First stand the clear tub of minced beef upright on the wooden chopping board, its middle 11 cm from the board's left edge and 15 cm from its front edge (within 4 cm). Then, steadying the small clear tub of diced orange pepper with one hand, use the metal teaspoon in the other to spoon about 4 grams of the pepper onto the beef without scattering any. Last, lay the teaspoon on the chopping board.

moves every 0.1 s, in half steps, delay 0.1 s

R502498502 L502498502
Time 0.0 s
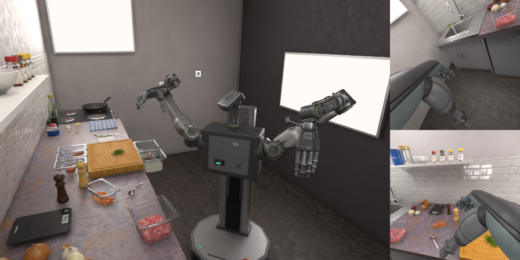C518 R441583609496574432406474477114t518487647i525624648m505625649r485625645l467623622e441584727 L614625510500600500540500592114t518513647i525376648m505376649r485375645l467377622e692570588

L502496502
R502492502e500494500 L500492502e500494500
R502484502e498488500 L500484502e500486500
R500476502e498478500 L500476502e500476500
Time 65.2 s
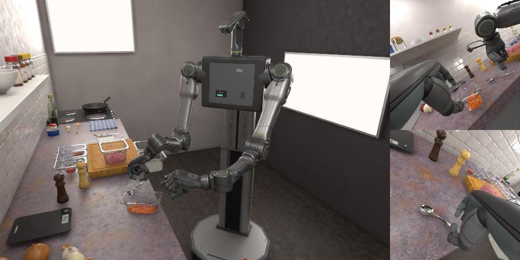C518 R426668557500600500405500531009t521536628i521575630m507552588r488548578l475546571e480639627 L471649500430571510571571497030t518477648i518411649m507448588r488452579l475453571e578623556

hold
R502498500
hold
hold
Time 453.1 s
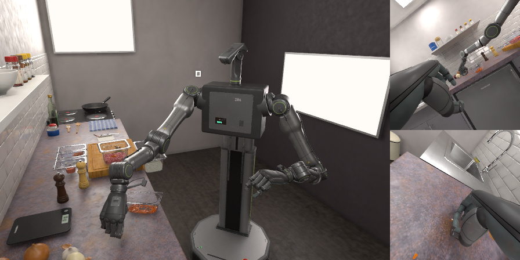C518 R427674461493600500503500400000t520549629i522562631m508552586r488548577l475546569e453617568 L564657511432571481566571526030t518477648i518411649m508448588r488452578l475453570e670670583

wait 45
R500484512498504498500
R501468522499506496500
R500448536499512492500
R503434549500516490500
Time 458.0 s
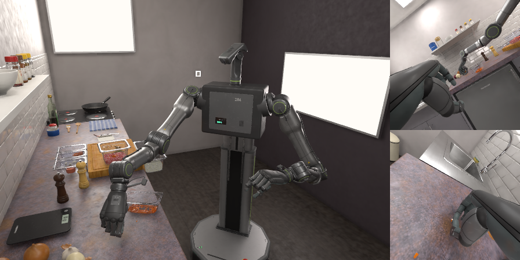C518 R427671463494600499501499400000t520549629i522562631m508552586r488548577l475546569e452622571 L564657511432571481566571526030t518477648i518411649m508448588r488452578l475453570e670670583

R504430563502522490500
R509434574501526492500
R513446583501532494500
R519458588501538496500
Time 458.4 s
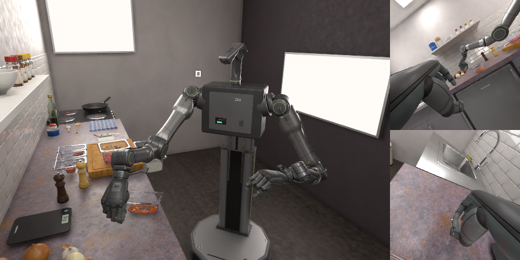C518 R428661472499600499489499401000t520549629i522562631m508552586r488548577l475546569e449632579 L564657511432571481566571526030t518477648i518411649m508448588r488452578l475453570e670670583

R520472590502542498500
R521482588502546498500
R519492584502548498500
R518498580502548498500
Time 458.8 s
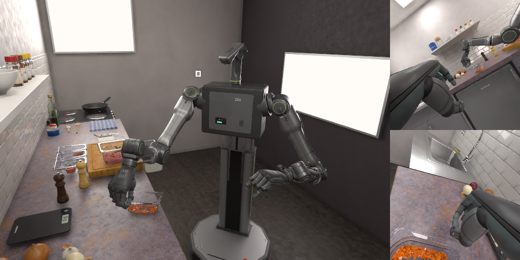C518 R432656486500600499466499406000t520549629i522562631m508552586r488548577l475546569e452644586 L564657511432571481566571526030t518477648i518411649m508448588r488452578l475453570e670670583

R519500574502548498500
R517502571502548498500
R516502565502548500500
R513504557504548501500
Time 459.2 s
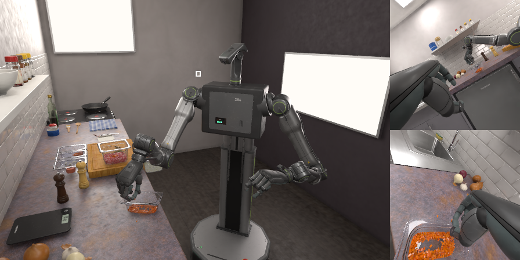C518 R434656498501600498442499419000t520549629i522562631m508552586r488548577l475546569e459652591 L564657511432571481566570526030t518477648i518411649m508448588r488452578l475453570e670670583

R512504542504548501500
R509506532504548501500
R509508522502548500500
R506508515502548500500
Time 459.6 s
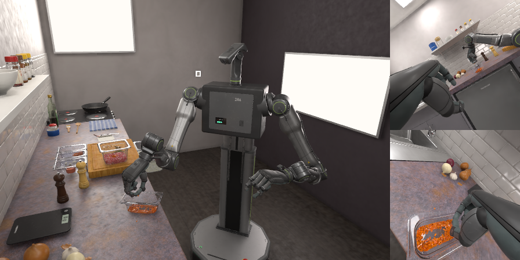C518 R436657505500600499420500440000t520549629i522562631m508552586r488548577l475546569e466654590 L564657511432571481566570526030t518477648i518411649m508448588r488452578l475453570e670670583

R506508511502548500500
R506506511502548500500
R507512509502546500500
R504516511500542500500
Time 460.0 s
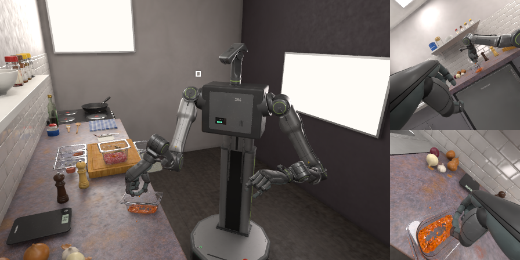C518 R437659507501600500408500460000t520549629i522562631m508552586r488548577l475546569e472654587 L564657511432571481566570526030t518477648i518411649m508448588r488452578l475453570e670670583

R503524507500534500500
R501528506500522500500
R499524504500512500500
hold
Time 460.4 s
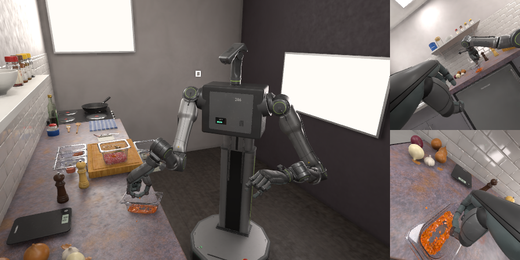C518 R438663508501600500402501478000t520549629i522562631m508552586r488548577l475546569e475654586 L564657511432571481566570526030t518477648i518411649m508448588r488452578l475453570e670670583

R500504502
hold
hold
hold
hold
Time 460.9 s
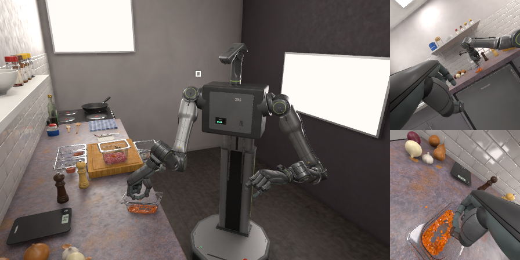C518 R438664507501600500402500478000t520549629i522562631m508552586r488548577l475546569e476654586 L564657511432571481566571526030t518477648i518411649m508448588r488452578l475453570e670670583

R498500502
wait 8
Rt500500499i500501499
Rt500495499i499505499m499500501r500500501l500500501
Rt500493499i499507499m499500502r500500502
Rl500500501
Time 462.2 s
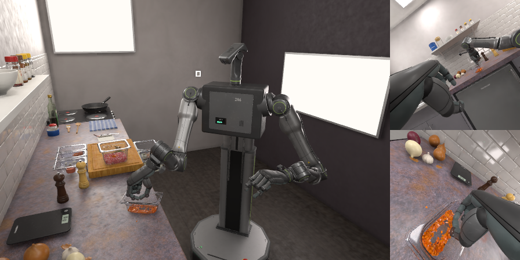C518 R438664507501600500402500478000t520546628i522565630m507552587r488548577l475546570e475654586 L564657511432571481566571526030t518477648i518411649m508448588r488452578l475453570e670670583

Rm500500501
hold
hold
hold
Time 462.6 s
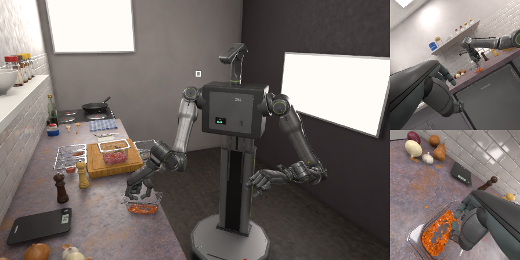C518 R438664507501600500402500478001t520542628i522569630m507552588r488548579l475546571e475654586 L564657511432571481566571526030t518477648i518411649m508448588r488452578l475453570e670670583

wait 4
R498490502e498488498 L500490502e496492497
R498478502e498476498 L500478502e496480497
R498460502e498460498 L499460504e496464497
R499446504e499448496 L499446504e497452495
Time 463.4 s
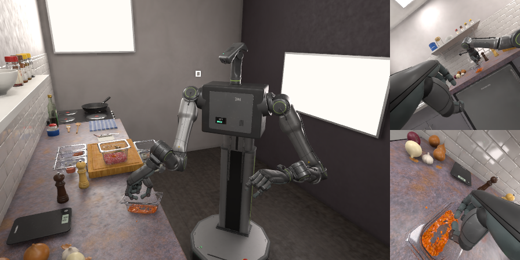C518 R438662507501600500402500478001t520542628i522569630m507552588r488548579l475546571e475651586 L564655511432571481566571526030t518477648i518411649m508448588r488452578l475453570e670667583

R499434504e497440493 L499432504e500444490
R499432504e497438493 L500432502e500442490
R500436502e499438494 L498434502e497444491
R500440502e499440496 L498440502e495446495
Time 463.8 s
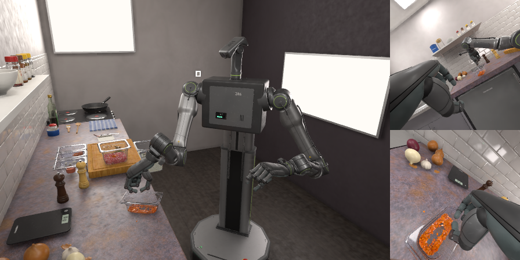C518 R438651507501600500402500479001t520542628i522569630m507552588r488548579l475546571e475642586 L565644511432571481566570526030t518477648i518411649m508448588r488452578l475453570e670658582

R500442502e501440496 L497442504e494446497
R499442504e500442498 L499442504e496446497
R499442504e500442498 L499442504e496446497
R499444504e500442498 L499442504e496446497
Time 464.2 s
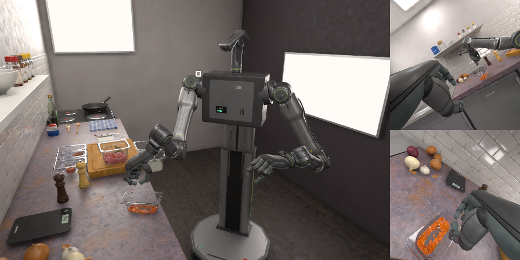C518 R438643507501600500402500478001t520542628i522569630m507552588r488548579l475546571e475633586 L564636511432571481566570526030t518477648i518411649m508448588r488452578l475453570e670649582

R500444502e500442498 L499444504e494446499
R498444502e500440498 L499444504e494446499
R498442502e498440498 L499442504e494444497
R497440504e498440498 L500440502e497444495
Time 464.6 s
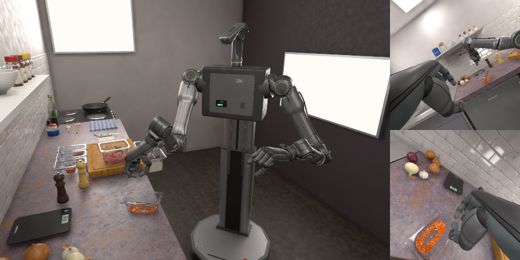C518 R438634507501600500402500478001t520542628i522569630m507552588r488548579l475546571e475624586 L565627511432571481566570526030t518477648i518411649m508448588r488452578l475453570e670640583

R499442504e500442498 L498442502e495446495
R499450504e502444500 L498448502e492448501
R499464504e504454503 L497462504e489458504
R499480504 L499478504
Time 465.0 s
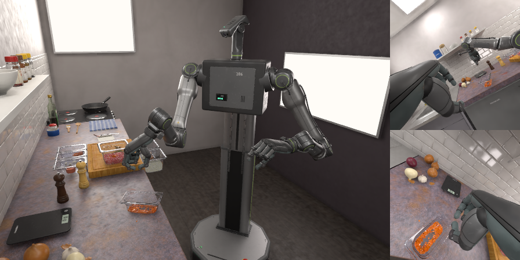C518 R438625507501600500402500478001t520542628i522569630m507552588r488548579l475546571e475615586 L564618511432571481566571526030t518477648i518411649m508448588r488452578l475453570e670631583

hold
hold
hold
hold
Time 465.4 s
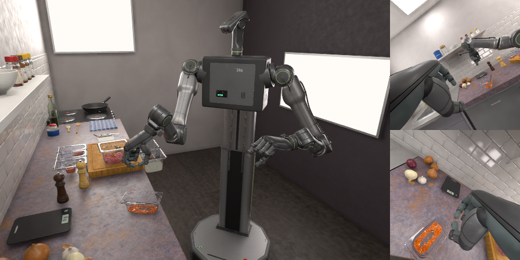C518 R438624507501600500402500478001t520542628i522569630m507552588r488548579l475546571e476614587 L564616511432571481566571526030t518477648i518411649m508448588r488452578l475453570e670630584

Rt501496505i499505506m500500504r500500501
Rt501484515i498522517m499502522r500499516l501498506
Rt500465520i500541519m498525549r498513546l501500531
Rt498457513i503544510m496563552r496551562l497528554
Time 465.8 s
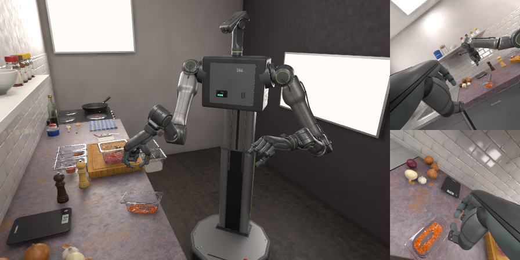C518 R438624507501600499402500478020t521531639i520585644m507552604r488546590l475544575e476614587 L565616511432571481566571526030t518477648i518411649m508448588r488452578l475453570e670630584

Rt499464504i502526502m499560534r496570546l491570545
Rt498480498i504509499m500539509r499555517l488572518
Ri503505499m501519500r501525500l496544496
Rr501514498l500515494
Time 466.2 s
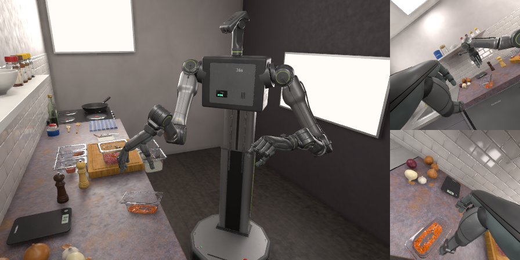C518 R438624507501600500402500478112t519489647i524620649m505616649r485615646l465614627e475614587 L564616511432571481566571526030t518477648i518411649m508448588r488452578l475453570e670630584

Rm500506500l502505497
Rt500499500
hold
R497498504t500507501i500498500m500498500r500498500l500498501
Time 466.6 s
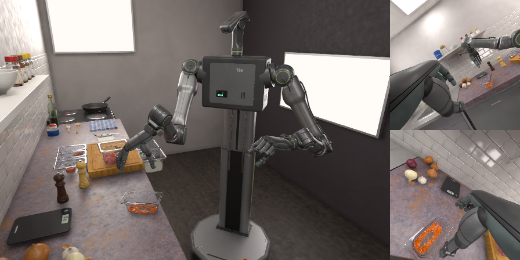C518 R438624507501600500402500478114t518487647i525624648m505625649r485625645l467620624e476614587 L565616511432571481566571526030t518477648i518411649m508448588r488452578l475453570e670630584

R490508511493504495500t500511501i500495501m500494500r500495500l500496502
R483520520483506489500t500512501i500492501m500491500r500492500l500494503
R473536532474510484500t500510500i500491500m500490500r500490500l499493503
R465546541467512479500t500510500i500490500m500490500r500489500l499493503
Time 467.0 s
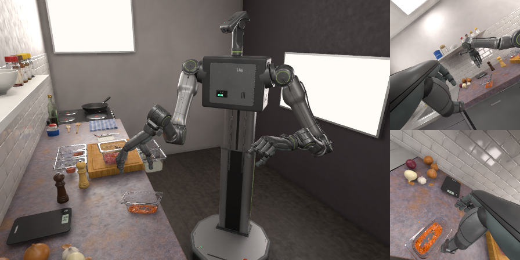C518 R437626508504600495402503480100t518499648i525617650m505617649r485618645l468614627e473617591 L565616511432571481566571526030t518477648i518411649m508448588r488452578l475453570e670630584

R461552545461514476500t500510500i500490500m500490500r500489500l500491502
R458554546460514473500t500510500i500490500m500489500r500490500l500490501
R460556546460514473500t500511500i500490500m500489500r500490500l500490500
R460556546460514473500t500510500i500490500m500489500r500490500l500491500
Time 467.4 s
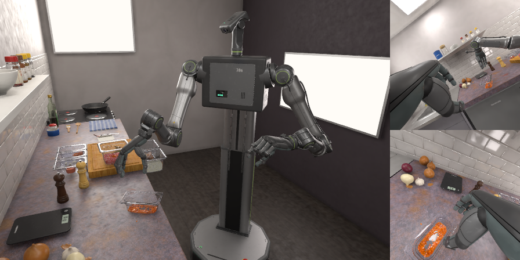C518 R431634514515595474402512486074t518512648i525603649m505603649r485604645l467601630e464625606 L564616511432571481566571526030t518477648i518411649m508448588r488452578l475453570e670629583

R461556545460514473500t500509500i500490500m500489500r500489500l500490500
R463554543460514473500t500508500i500489500m500489500r500489500l500494500
R468548539465512478500t500502500i500494500m500498500r500494500l500499500
R475538533471510481500t500507499i500495500m500498500r500494500l500498500
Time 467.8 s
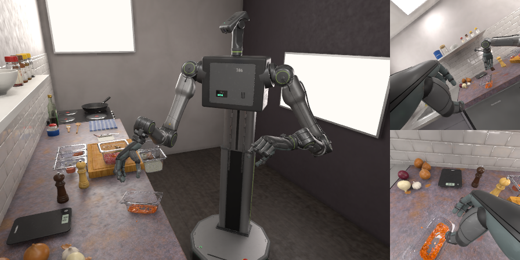C518 R425643519526584452403524490049t518523648i525590649m505589649r485590645l467591630e457631625 L564616511432571481566571526030t518477648i518411649m508448588r488452578l475453570e670630583

R482524522481506489500t500499500i500498500m500499500r500499500
Rt500502500i500496500m500495500r500497500l500497500
Rt500506499i500495499m500498500
Rt501520496i500490498m500496499
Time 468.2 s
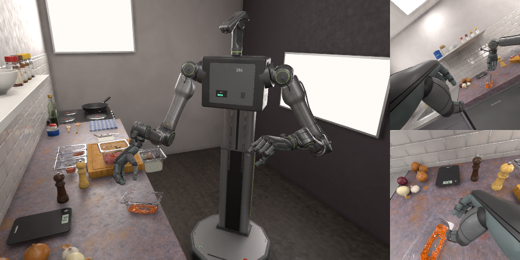C518 R423647522529577443405529490043t518525648i525586649m505587649r485587645l467589630e454633632 L564616511432571481566570526030t518477648i518411649m508448588r488452578l475453570e670630583

Rt500499500i500499500m499500500
Rt499493501i500503501m500499500
Ri500505501
hold
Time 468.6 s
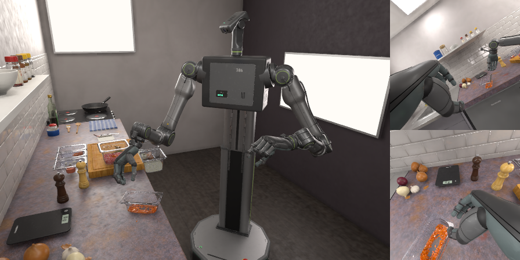C518 R423647522529577443405529490039t518528648i525584649m505586649r485586645l467588630e455633632 L564616511432571481566570526030t518477648i518411649m508448588r488452578l475453570e670630583

R502498500
hold
hold
hold
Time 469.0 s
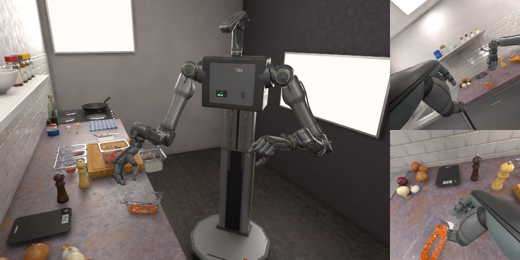C518 R423647522529577443405529490041t518526648i525585649m505585649r485586645l467588630e455633632 L564616511432571481566570526030t518477648i518411649m508448588r488452578l475453570e670630583

hold
R499508494
R498518484
R498528473
R497534469498500500500
R497538467
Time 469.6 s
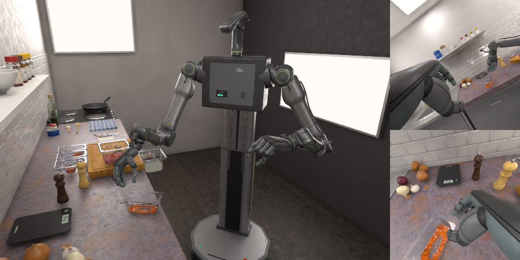C518 R423650519529577443405529490041t518526648i525585649m505585649r485586645l467588630e456633629 L564616511432571481566570526030t518477648i518411649m508448588r488452578l475453570e670630583

R497542467
R499540469
R500538472
R503534478
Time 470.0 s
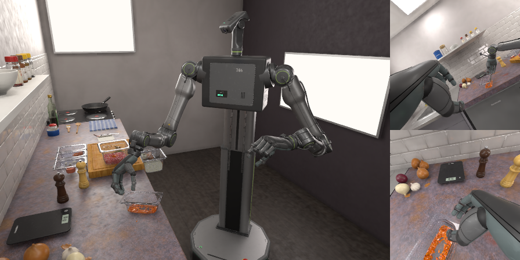C518 R422658512530576443405530490041t518526648i525585649m505585649r485586645l467588630e458632626 L564616511432571481566570526030t518477648i518411649m508448588r488452578l475453570e670630583

R505534483
R508532489
R507528491
R505518497
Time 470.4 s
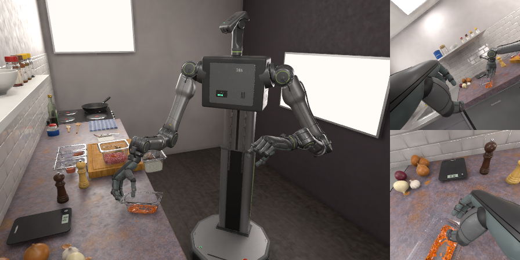C518 R423663510530576443405529490041t518526648i525585649m505585649r485586645l467588630e460632624 L564616511432571481566570526030t518477648i518411649m508448588r488452578l475453570e670630583

hold
hold
Rt500502500i500498500m500499500r500498500l500498500
Rt500505500i500495500m500496500r500495500l500495500
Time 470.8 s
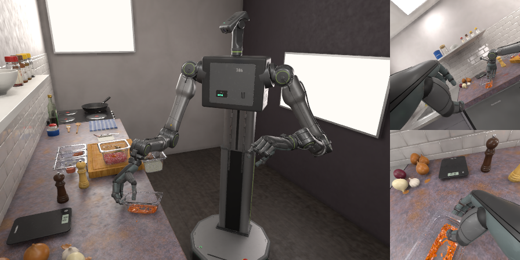C518 R423665509529576443405529490040t518527648i525584649m505585649r485585645l467588630e461633624 L564616511432571481566570526030t518477648i518411649m508448588r488452578l475453570e670630583

Rl500495500
Rt500504500i500495500m500496500r500495500l500495500
Rt500503500i500495500m500496500r500495500l500495500
Rt500503500i500495500m500496500r500495500l500495500
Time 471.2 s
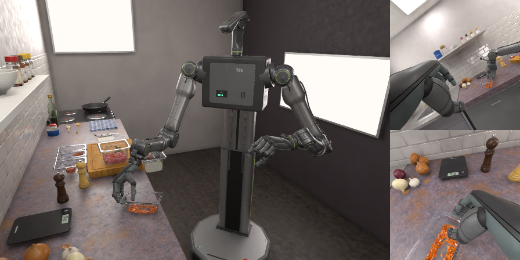C518 R423665509529576443405529490029t518532648i525578649m505580649r485579645l467581630e461633624 L564616511432571481566570526030t518477648i518411649m508448588r488452578l475453570e670630583

Rt500503500i500495500m500496500r500495500l501495500
Rt500504500i500495500m500496500r500495500l501495500
Rt500504500i500495500m500496500r500495500l500495500
Rt500504500i500495500m500496500r500495500l500495500
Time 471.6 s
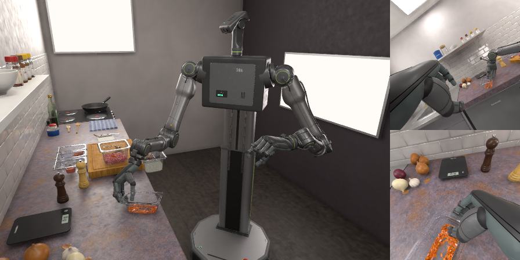C518 R423665509529576443405529490019t518536648i525571649m505575649r485572645l467574630e461633624 L564616511432571481566570526030t518477648i518411649m508448588r488452578l475453570e670630583

Rt500504500i500495500m500496500r500495500l500495500
Rt500504500m500496500r500495500l500495500
Rt500504500i500500499m500496500r500495500l500495500
Rt500504500m500496500r500495500l500495500
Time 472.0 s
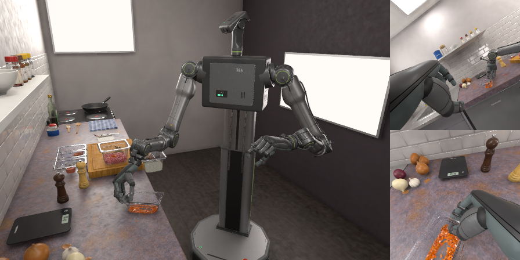C518 R423665509529576443405529490010t518541648i525567649m505570649r485566645l467568630e461633624 L564616511432571481566570526030t518477648i518411649m508448588r488452578l475453570e670630583

Rt500504500i500502500m500496500r500495500l500496500
Rt500504500m500495500
Rt499500500i500501500m500495500
Rt500499500i500501500m500495500
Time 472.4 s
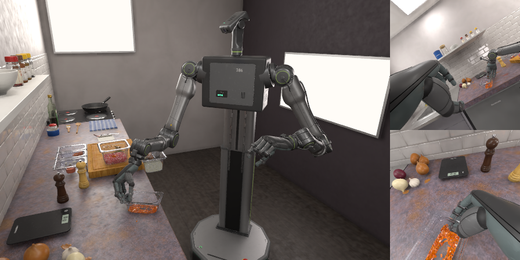C518 R423665509529576443405529490005t518544648i525569649m505564649r485561645l467564630e461633624 L564616511432571481566570526030t518477648i518411649m508448588r488452578l475453570e670630583

Rt500506498i500497499m500500499r500501500l500501500
Rt501515495i500493498m500499498
Rt502521493i499490497m500498498
Rt502516494m500495497
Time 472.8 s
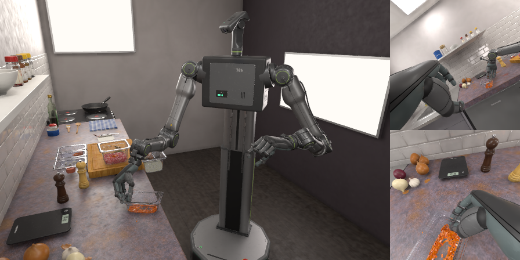C518 R423665509529576443405529490001t518548647i525568649m505565649r485562645l467565630e461633624 L564616511432571481566570526030t518477648i518411649m508448588r488452578l475453570e670630583

Rt501512496i499493498m500495498
Rt501509497i500494498
Rm500496498
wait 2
R500486502
R497474504
R495460503
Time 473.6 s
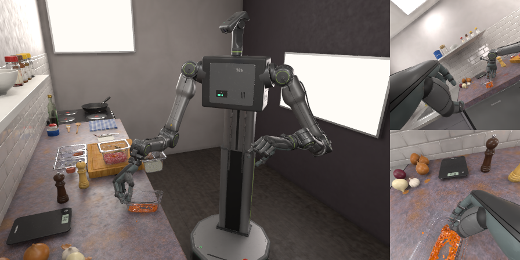C518 R423663509529576443405529490001t518547647i525567649m504565649r485562645l467565630e461632624 L564616511432571481566570526030t518477648i518411649m508448588r488452578l475453570e670630583

R491456507500502500500
R482456513500508500500m501495498
R468464523500514498500t502513496m501493498
R452476535498522498500t503514495i500494498m501493497
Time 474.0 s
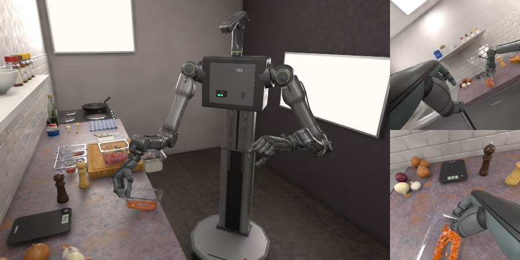C518 R421658510528577442405529492002t517547647i525567648m505567649r485562645l467565630e458631624 L564616511432571481566570526030t518477648i518411649m508448588r488452578l475453570e670630583

R439488543498528498500t503515494i500493497m500492496
R430496550500532500500t503516494m500491496r500499500l500499500
R427498551500534500500
R425498553500536500500
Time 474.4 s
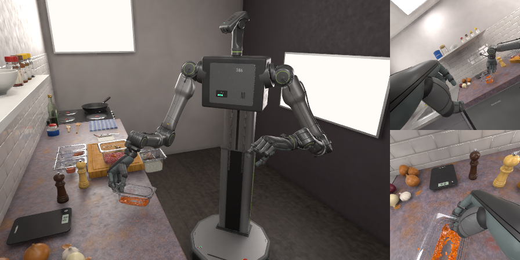C518 R411656516519576438405530507001t518547647i525566648m505566649r485562645l467564630e453631628 L564616511432571481566570526030t518477648i518411649m508448588r488452578l475453570e670630583

R427498553500536500500
R427498553500536500500
R427498551500536500500
R427498551500536500500
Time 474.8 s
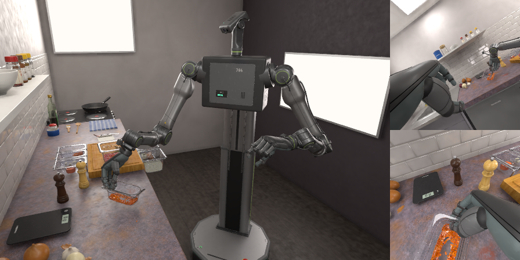C518 R399656525506576436408529526001t518547647i525566648m505566649r485561645l467564630e448629631 L564616511432571481566570526030t518477648i518411649m508448588r488452578l475453570e670630583

R428498549500534500500
R432502548500532500500
R439508543500528500500
R454516533500522500500
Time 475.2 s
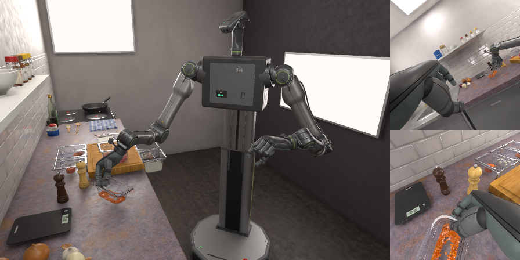C518 R386656532494576436415530543001t518547647i525566648m505566649r485561645l467564630e443627634 L564616511432571481566570526030t518477648i518411649m508448588r488452578l475453570e670630583

R468526525
R481532515
R490534511
R497530508
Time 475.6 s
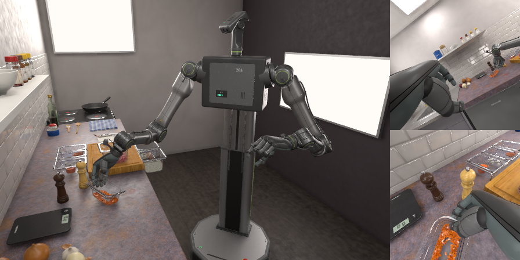C518 R380661536489576436418529549001t518547647i525566648m505566649r485561645l467564630e442627635 L564616511432571481566570526030t518477648i518411649m508448588r488452578l475453570e670630583

R499524506
R501514504
R502506502
hold
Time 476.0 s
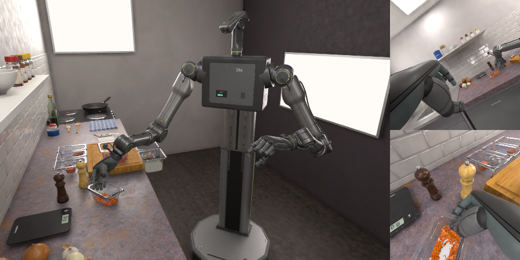C518 R380665536489576436418529549000t519548647i525567648m505564649r485561645l467564630e443628635 L564616511432571481566570526030t518477648i518411649m508448588r488452578l475453570e670630583

hold
hold
hold
hold
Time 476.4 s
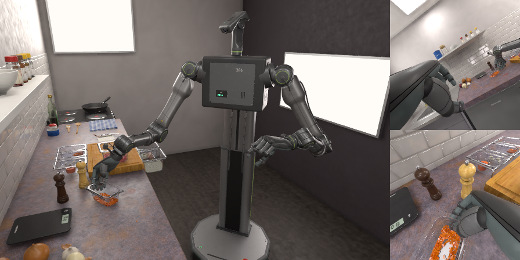C518 R380665536489576436418529549000t519548647i525567648m505564649r485561645l467564630e443628635 L564616511432571481566570526030t518477648i518411649m508448588r488452578l475453570e670630583

R500498502
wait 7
Rt501511497i499494498m500495498
Rt500503499i500498499m500499499
Rt500499500i500501500m500501500
Rr500501500l500501500
Ri500501500m500501500r500502500l500502500
Rt500499500i500501500m500501500l500502500
Rt500497500i500503500m500504500r500504500l500504500
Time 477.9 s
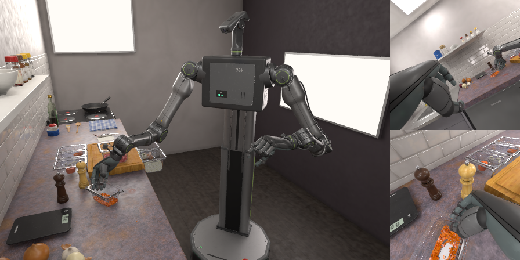C518 R380665536489576436418529549004t518545648i525569648m505566649r485563645l467566630e443628635 L564616511432571481566570526030t518477648i518411649m508448588r488452578l475453570e670630583

Rt500491499i500508500m500509500r500509500l500507500
Rt500489500i500511501m500512500r500511499l500511500
Rt500487501i500513501m500512501r500514500l500516500
Rt500489501i500511501m500510501r500511500l501513500
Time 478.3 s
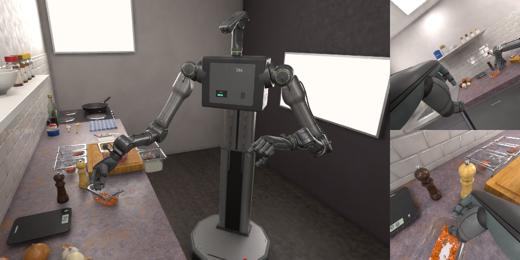C518 R380665536489576436418529549028t518534648i525580649m504579649r485575644l467578630e443628635 L564616511432571481566570526030t518477648i518411649m508448588r488452578l475453570e670630583

Rr500511500l501510500
Ri500502500
Ri500499500
hold
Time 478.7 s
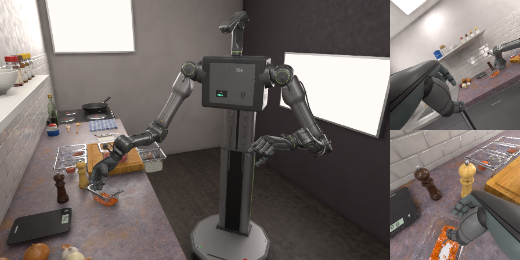C518 R380665536489576436418529549040t518527648i525585649m504584650r485586644l468588630e443628635 L564616511432571481566570526030t518477648i518411649m508448588r488452578l475453570e670630583

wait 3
R503484509
R506470515
R511452522
R518440525
